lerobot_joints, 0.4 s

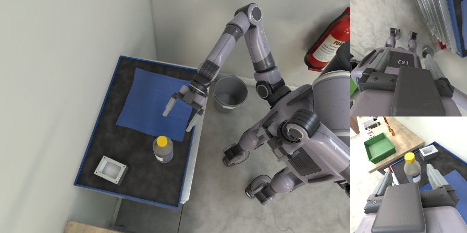R joints 10 126 4 119 120 -22 11, 478 -312 247, 83 33 -44, 36 -93 -1, 94. L joints 152 -3 -99 70 -28 100 -105, 274 -55 293, 0 0 -100, 0 -100 0, 94. Torso joints 352. Camera 655 -55 1070, -20 -31 -93, -84 54 0
{"right_j1.pos": 10.3, "right_j2.pos": 126.1, "right_j3.pos": 3.9, "right_j4.pos": 119.1, "right_j5.pos": 119.5, "right_j6.pos": -21.9, "right_j7.pos": 10.9, "right_grip.pos": 100, "left_j1.pos": 151.9, "left_j2.pos": -3.5, "left_j3.pos": -98.5, "left_j4.pos": 70.3, "left_j5.pos": -27.8, "left_j6.pos": 100.4, "left_j7.pos": -105.1, "left_grip.pos": 100, "t1.pos": 352.4}

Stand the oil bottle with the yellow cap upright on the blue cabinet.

{"right_j1.pos": -7.3, "right_j2.pos": 131.9, "right_j3.pos": 11.2, "right_j4.pos": 112.5, "right_j5.pos": 117.5, "right_j6.pos": -12.8, "right_j7.pos": 13.9, "right_grip.pos": 76, "left_j1.pos": 151.9, "left_j2.pos": -3.5, "left_j3.pos": -98.5, "left_j4.pos": 70.3, "left_j5.pos": -27.8, "left_j6.pos": 100.4, "left_j7.pos": -105.1, "left_grip.pos": 100, "t1.pos": 352.5}
